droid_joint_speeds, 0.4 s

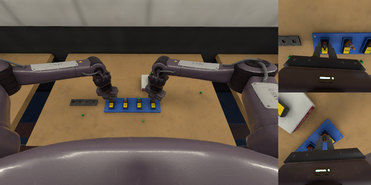R joints 74 26 -100 90 -73 -15 11, 449 -90 60, 0 0 -100, -63 -78 0, 13. L joints 78 40 -106 96 -67 -11 -41, 451 180 59, 0 0 -100, -10 -100 0, 23. Torso joints 869. Base. Head 0 60. Camera 124 1 704, 50 0 -86, 0 -100 0

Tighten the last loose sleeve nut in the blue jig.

[0.00, -0.01, 0.00, -0.01, 0.00, 0.01, 1.33, 1.00, -0.14, 0.03, 0.20, -0.02, -0.10, -0.08, 1.27, 0.79, 0.000, 0.000, 0.000, 0.000, 0.00, 0.00]
